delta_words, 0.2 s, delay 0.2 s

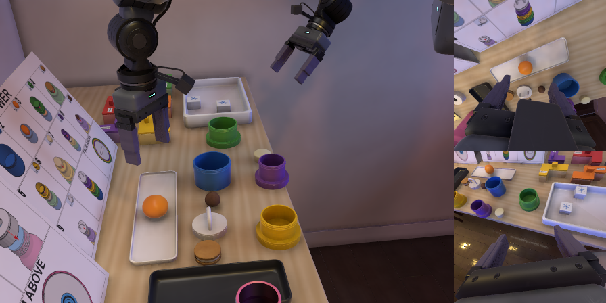R 147 410 1114, -61 71 -36, -51 0 86, 94. L -161 405 724, 0 100 0, 46 0 89, 81. Base. Camera 557, -2 50 86, 100 3 0

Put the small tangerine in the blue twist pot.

R right 0 L right 3 down 57 near 16 cw 2 close 6 B500500500
